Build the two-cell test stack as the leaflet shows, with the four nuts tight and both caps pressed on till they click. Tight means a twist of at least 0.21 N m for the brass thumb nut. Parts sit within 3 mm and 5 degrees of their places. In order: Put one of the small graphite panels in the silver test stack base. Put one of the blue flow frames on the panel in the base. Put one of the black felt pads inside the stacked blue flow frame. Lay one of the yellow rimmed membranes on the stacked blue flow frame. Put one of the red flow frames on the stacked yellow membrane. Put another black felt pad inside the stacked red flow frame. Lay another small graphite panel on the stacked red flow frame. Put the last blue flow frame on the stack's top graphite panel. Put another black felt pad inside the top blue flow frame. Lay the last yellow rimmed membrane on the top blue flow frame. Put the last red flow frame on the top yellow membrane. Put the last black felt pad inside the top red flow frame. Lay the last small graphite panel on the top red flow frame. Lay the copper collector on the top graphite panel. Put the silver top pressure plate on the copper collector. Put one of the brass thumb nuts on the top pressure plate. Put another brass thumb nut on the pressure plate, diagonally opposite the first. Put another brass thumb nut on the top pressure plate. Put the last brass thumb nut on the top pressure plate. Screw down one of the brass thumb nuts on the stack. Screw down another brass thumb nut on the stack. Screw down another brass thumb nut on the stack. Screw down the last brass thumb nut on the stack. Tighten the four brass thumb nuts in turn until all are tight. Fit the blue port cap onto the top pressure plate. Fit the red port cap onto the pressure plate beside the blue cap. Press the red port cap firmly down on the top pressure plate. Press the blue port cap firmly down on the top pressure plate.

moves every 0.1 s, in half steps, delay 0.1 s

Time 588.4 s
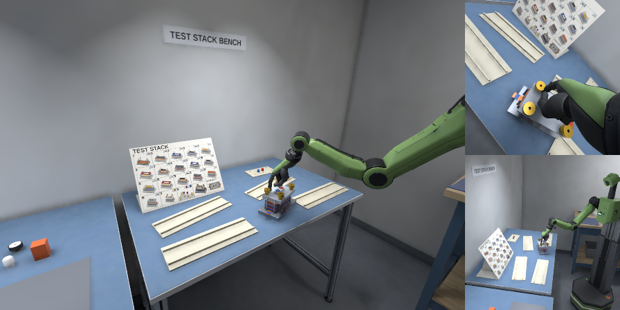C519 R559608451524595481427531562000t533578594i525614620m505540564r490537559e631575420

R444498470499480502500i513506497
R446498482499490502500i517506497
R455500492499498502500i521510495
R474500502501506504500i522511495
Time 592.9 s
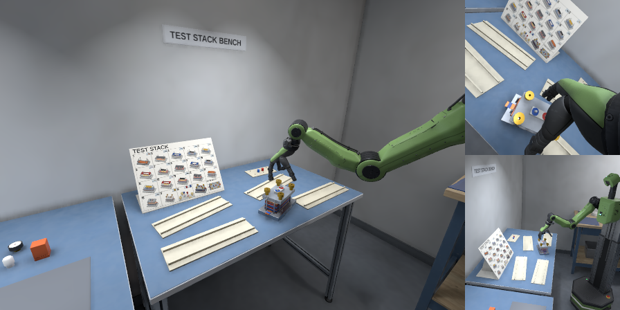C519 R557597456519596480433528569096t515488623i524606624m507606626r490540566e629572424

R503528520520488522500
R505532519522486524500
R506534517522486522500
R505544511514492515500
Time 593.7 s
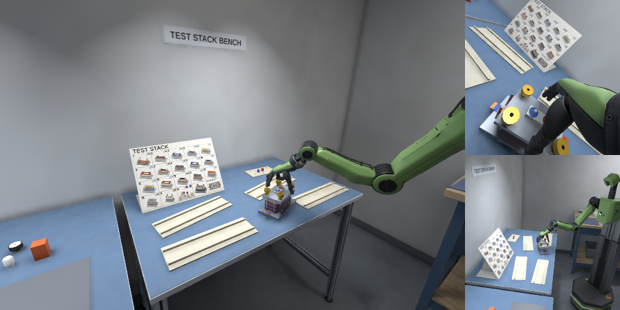C519 R557614462500600500422501563096t515488623i524606624m507606626r490540566e643582422

R500516500500500502500
R500508500
hold
hold
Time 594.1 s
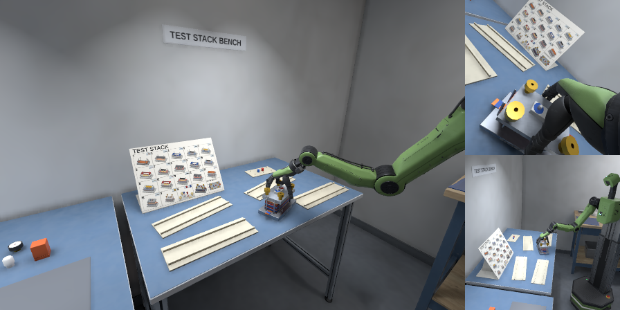C519 R557618462500600500422500563096t515488623i524606624m507606626r490540566e644583421

hold
hold
hold
R502498500
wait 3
Rt500508501i500489501m500492499
Rt500512501i500487501m500488499
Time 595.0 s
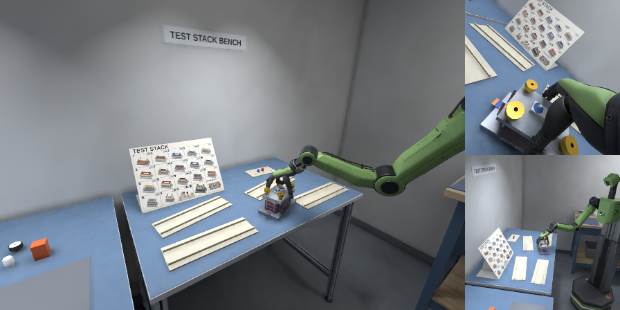C519 R557617462500600500422500563096t515488623i524606624m507606626r490540566e644583421

Rt500508501i500493501m500489500
Rt500506500i500501500
Rt500516502i500491502m499493501r500500499
Rt501533501i499482502m499485500r500500497
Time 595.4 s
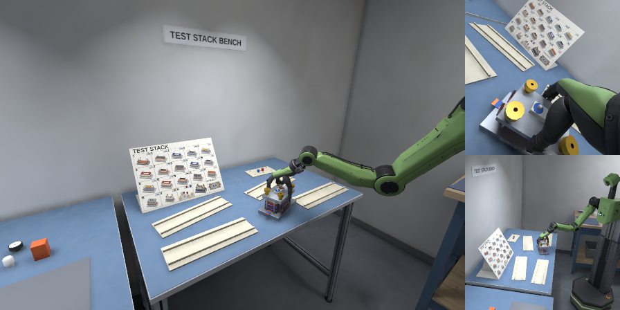C519 R557618462500600500422500563087t515496624i524599625m507598625r490540566e644583421

Rt502546497i499474501m499477498
Rt502545496r500500497
R500500498r500500497
R498500499498502500500
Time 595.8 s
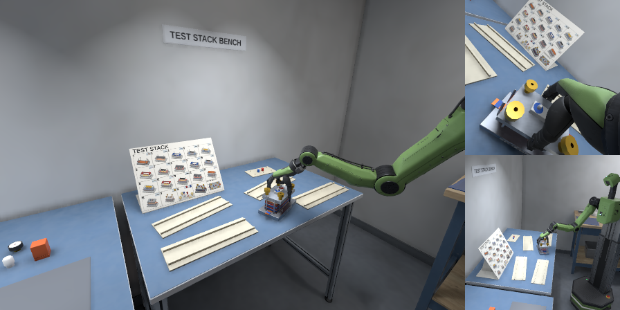C519 R557617462500600500422500563084t515498625i524597626m506597625r490540563e644583421

R495500497r500500497
R493500497497504503500
R491500496497504503500m500478498r500501497
R486500495497504503500
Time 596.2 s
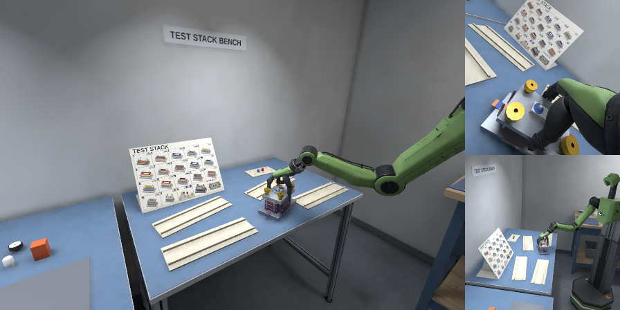C519 R557617462498600498424500565084t513498624i524596626m506597625r490540559e644583421

R485500495495504503500t506545496r500501498
R482500494495504505500
R480500492495504505500t510546496i499479500r500501498
R477500491495504505500
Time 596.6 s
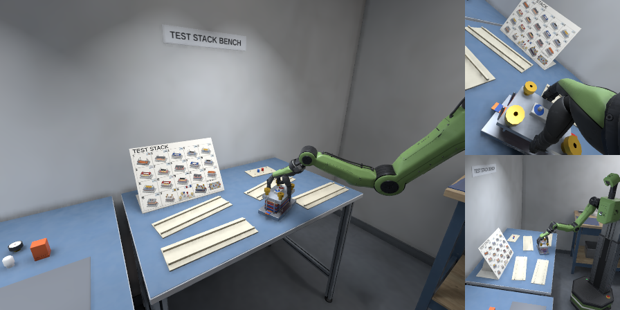C519 R556618462496600496426500568084t509496624i523594626m506596625r490542557e643583421

R475500489495504505500t513547496i499480500m500480498r500501499
R473498490495504505500t509547497i500480500r500501500
R473498488495506505500
R469498489495506505500
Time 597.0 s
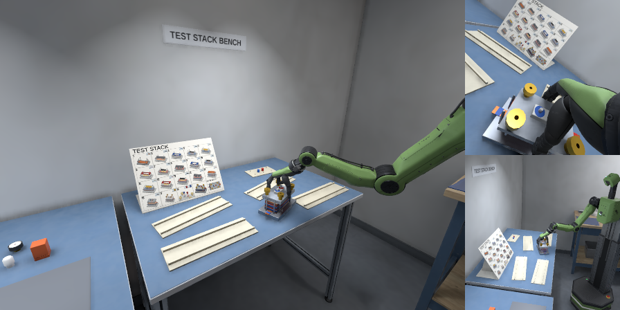C519 R555618461493600493429500570083t504495623i522593626m505594625r490543556e643582421

R469498489495504505500t513547498m501481499
R467498489495504505500
R465498490496504507500t516546499i500482500m501482499
R465498490496504507500
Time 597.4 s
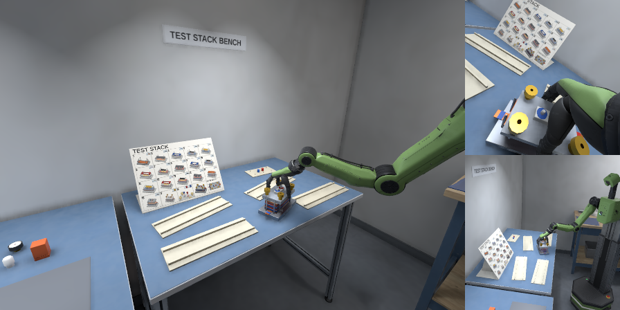C519 R554618460491599490432501573083t496495621i522591626m505593625r490543556e642582420

R465498490496504507500
R463498490496504507500
R464498494496504507500
R464500494496506507500t521546501i500484500
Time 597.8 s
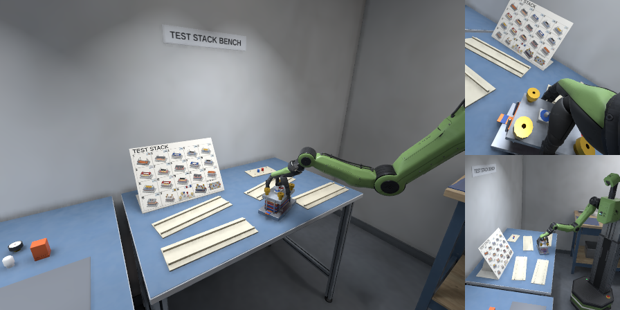C519 R552618459488598488434501575082t492494620i522590626m505593625r490543556e641582420

R464498494496506507500
R461500493496504509500
R461500493496504509500
R466500496496504507500t523545502i500486500m501485498
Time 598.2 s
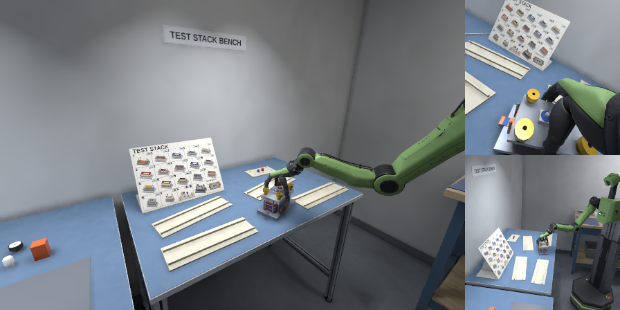C519 R550618458484598486437501578082t490494619i522589626m505592625r490543556e640582419

R466500496496504509500
R464500496496504509500
R464500494496504509500
R464500494496504509500
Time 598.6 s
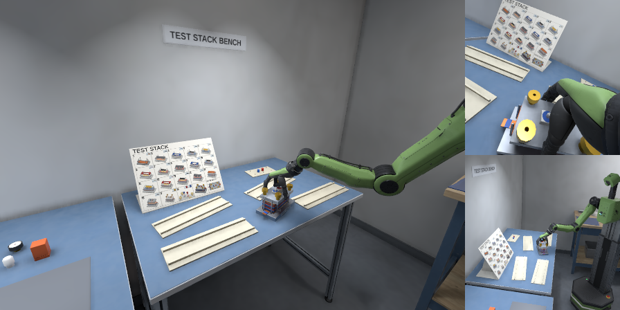C519 R548617458481597484440502580082t490494619i522589626m505593625r490543556e640582419

R466500496498504509500t523544503m501485499
hold
R470500497499502506500t523543503
Ri501487500
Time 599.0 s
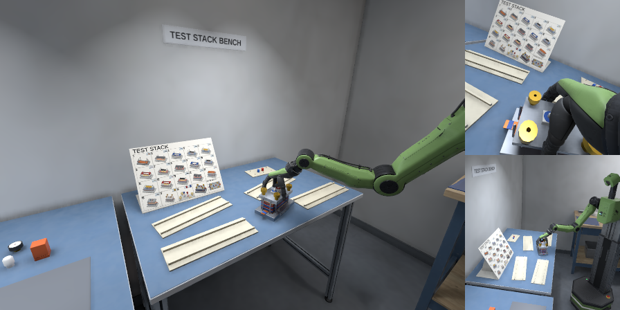C519 R547617457478596482441501581082t490494619i522589626m505593625r490543556e639582419

hold
hold
R475500500500500502500t512521505i500494500m500493500
R478500501500498502500t499500500i499500500m500499500
R482500500502498501500t500499500i499502500m500501500
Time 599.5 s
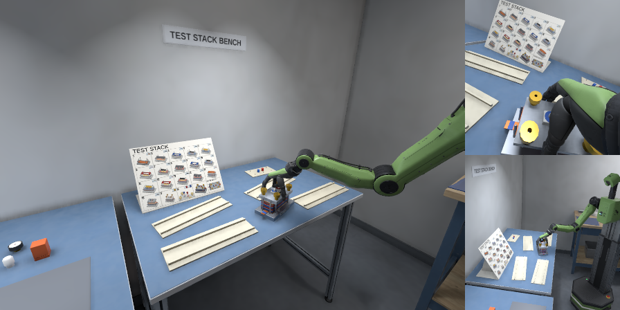C519 R546617457478596482441501581082t489494618i523589626m505592625r490543556e639582418

R488500503504496499500t502498501i499504500m500504500
R499500504503496497500t505499502i500505500m500505500
R506498507503498497500t510499503i500511499m500512500r500499502
R508500506503498497500t517501505i501512499m500511500r500498506
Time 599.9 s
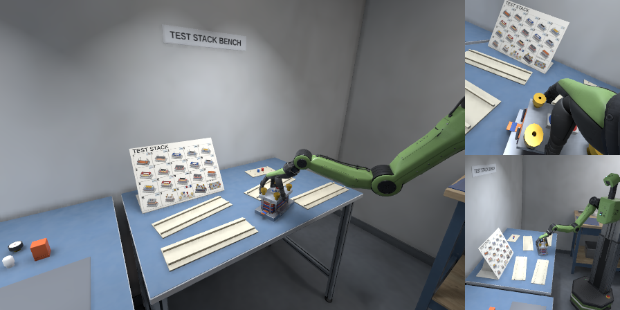C519 R545617456480596483439501579093t488487617i522593626m506596625r490543556e639581418

R507500504503496497500t525502506i501510499m501508500r500497507
R506500501503496497500t524503505i501505499r500498506
R508500500503496497500t523504504r500499504
R508500500503496497500t518504502i501501500r500500503
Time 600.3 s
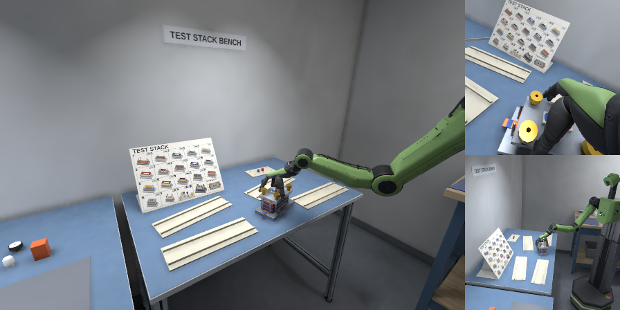C519 R547617457482597485437500578096t514487622i523605625m506606625r490540563e640582419

R506500499503496497500
R506500499503496495500
R506500499503496495500t502502501
R506500501t499501500
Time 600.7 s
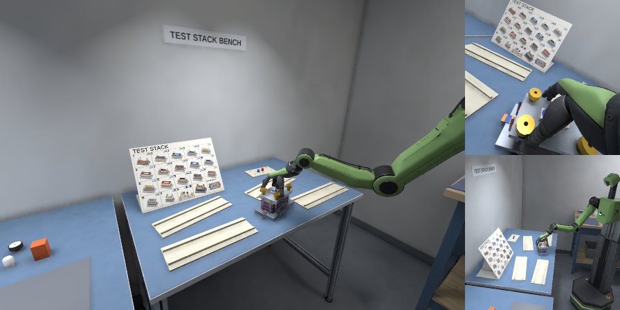C519 R549617457485598487434500576096t527489624i524605624m506606625r490540566e641582419

R504498501501498498500t496500500
R504490501t491498500
R502480501t490498499r500500501
R500462500500500500500
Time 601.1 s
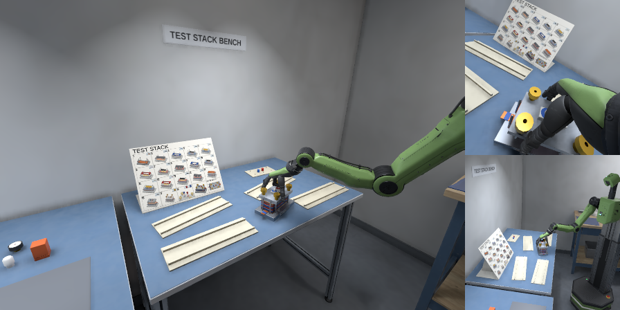C519 R550616457487598488433500575096t521489624i524605624m506606625r490540566e641582419

R498446499502500500500
R498440499
R500444500
R500456500500500498500
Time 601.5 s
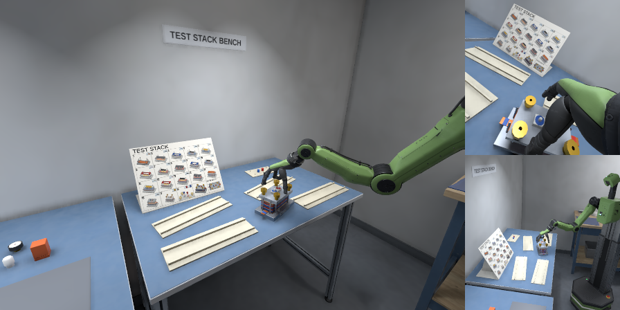C519 R550605457487599489434500575096t515488623i524605624m506606625r490540567e638580421

R500472500
R498484500
hold
hold
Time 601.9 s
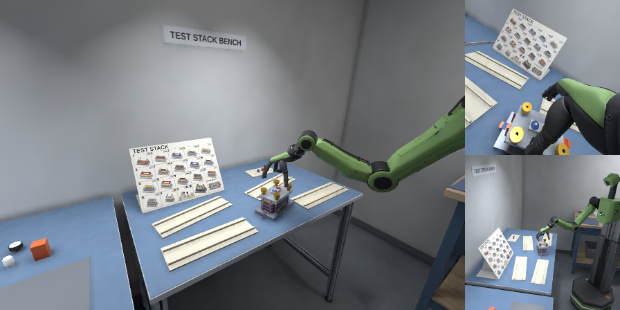C519 R550599457488599489434500575096t515488623i524605624m506606625r490540567e637579421

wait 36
Ri500501500
Rt518511503i501508497m500504500r500500501
Rt549541496i502521489m499514497r500499517
Rt559571478i502528482m499528492r497527548
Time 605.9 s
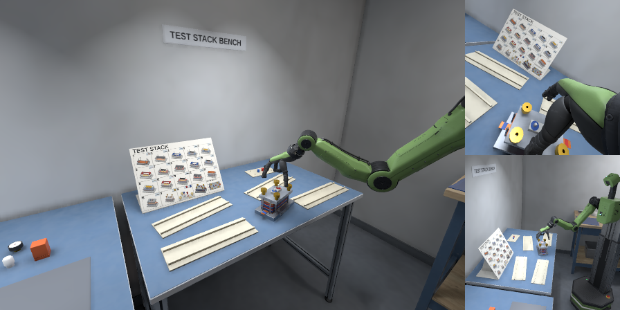C519 R550599457488599489434500575096t525492625i524609623m506608625r490540567e637579421

Rt537589458i503532473m498536484r493579546
Rt495581454i501520482m499532480r493599517
Rt479552467i501511488m499515489r496575489
Rt485521486i500503496m500505495r499531483
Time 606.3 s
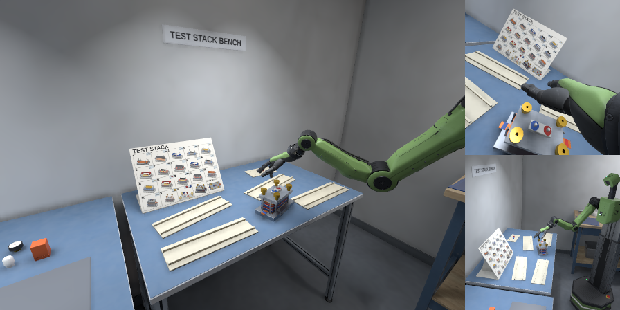C519 R550599457488599489434500575040t570590583i527641600m505648608r483624615e637579421

Rt495503500i501496504m500488509r500504496
Rt497491511i502485513m500440521r502468515
Rt488485517i502478517m500399493r505417505
Rt477480516i502477516m501407452r507404463
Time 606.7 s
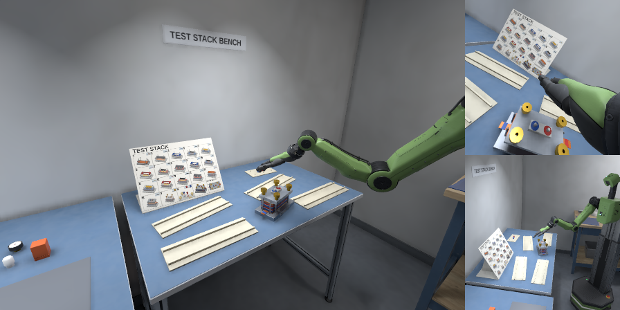C519 R550599457488599489434500575011t557597582i528633607m505614625r484620615e637579421

Rt478485509i501485509m499450439r505435443
Rt485492503r503478453
Rt494497501i499493503
Rt499498501m500500496r500500494
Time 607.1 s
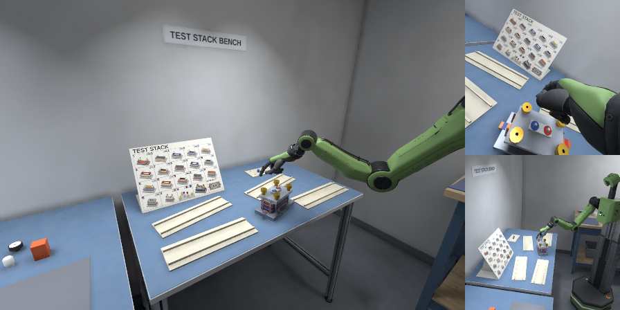C519 R550599457488599489434500575000t534580594i529614619m505540566r490537565e637579421

R504500499500500500500t500498501r500501495
R515500501497504497500t500498500i500499501
R528502504494512491500
R547504507489520488500
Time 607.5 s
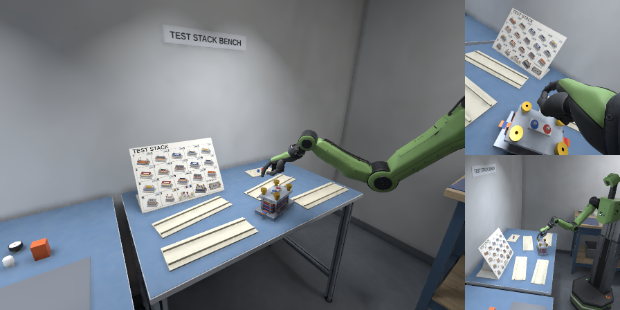C519 R552600458489599488435503576000t533578595i529610621m505540564r490537559e638579422

R563506508488526484500
R569506506487528480500
R571504506487530480500
R569504504487530480500
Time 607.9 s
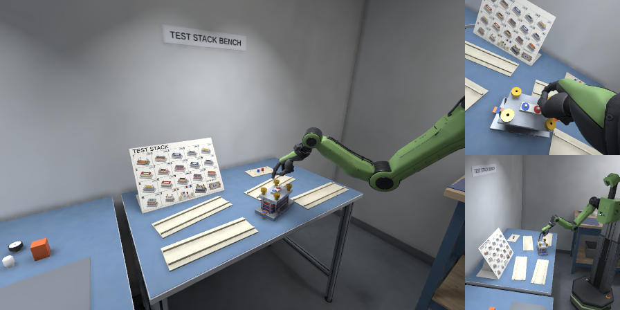C519 R566601459498598480452517586000t533578595i529610621m505540564r490537559e643580426

R566508503490528482500
R560518502492524481500
R549528501492520483500
R529540499
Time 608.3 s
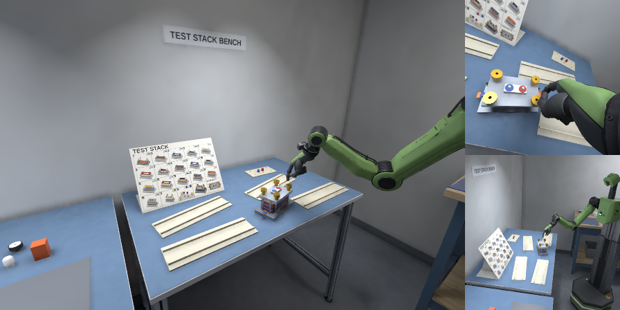C519 R579604459506596472473528592000t533578595i529610621m505540564r490537559e648582428

R510546500499498496500
R502538500
R500528498500494500500
R499516496500494500500
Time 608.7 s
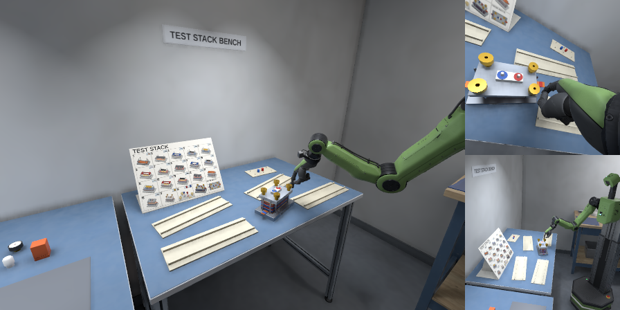C519 R582612459508595471475530592000t533578595i529610621m505540564r490537559e651584426

R497508495500494500500
R497504495500494500500
R496502493500492500500
R496500493500492502500
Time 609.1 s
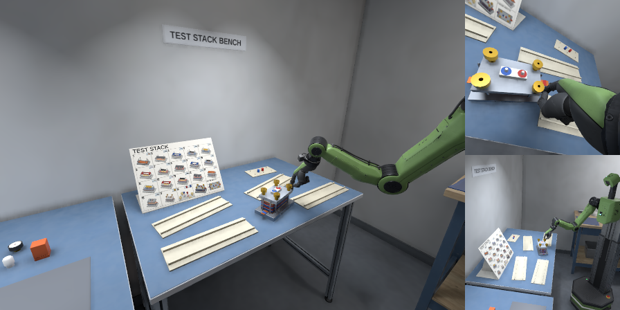C519 R582614458510595471470530591000t533578595i529610621m505540564r490537559e651584425

R495500495500494502500
R495500495500494500500
R494498493500494500500
R494500491500494500500i502499500
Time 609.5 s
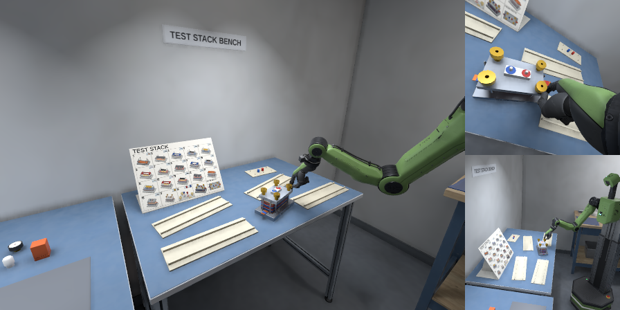C519 R581614457511595472466530589000t533578595i527611621m505540564r490537559e650584425

R491500490500492500500i503498501
R491500490500492500500
R489498488500490500500i504496501
R486500485500490502500
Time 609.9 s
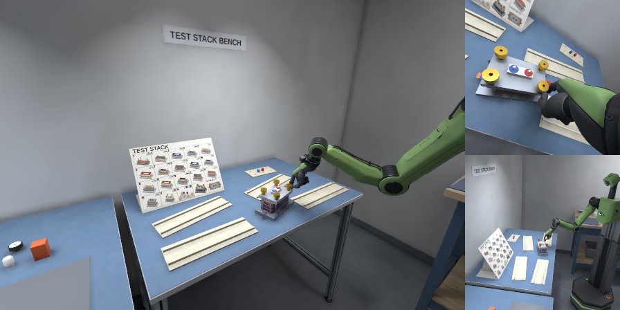C519 R581614456512595473463530588000t533578595i524613620m505540564r490537559e650584424

R486500483500490502500i506495502
R484498483500490500500i509494502
R481498482500488500500i510493503
R481498480500488502500i512491503
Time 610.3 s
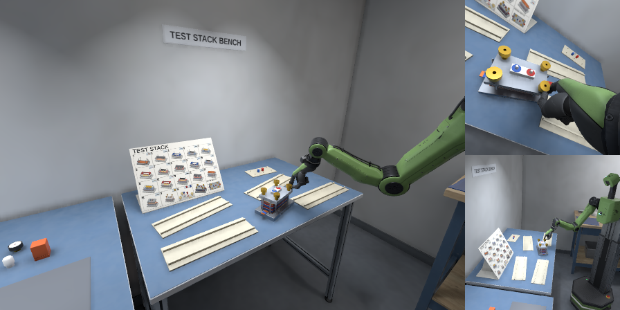C519 R581614456514595473460530587000t533578595i520614619m505540564r490537559e650584424

R478498476500486502500i513491503
R476498475500484502500i514490504
R475498473500484502500i516490504
R473498472500484502500i518489504
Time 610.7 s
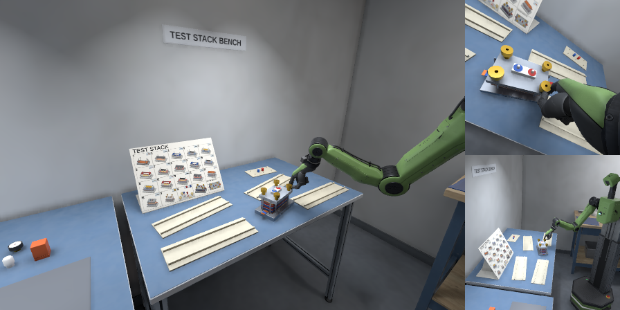C519 R581614456514595474457530585000t533578595i519615619m505540564r490537559e650585423

R470498470500482500500i518487504
R468498470500480500500i519486504
R468498470500480502500i521485504
R471498472500482502500i523486504
